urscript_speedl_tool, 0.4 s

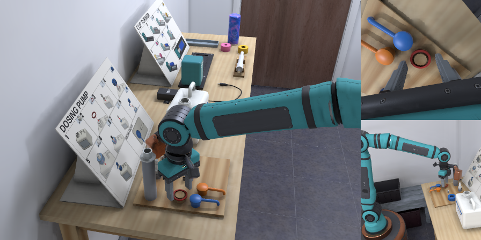R -9 769 762, 0 100 0, -77 0 -64, 56. Camera 815, 0 57 82, 100 1 0

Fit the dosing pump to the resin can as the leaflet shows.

speedl(in_tool([0.002, 0.001, 0.016, 0.00, 0.00, 0.00]), a=5)
rq_move(124)
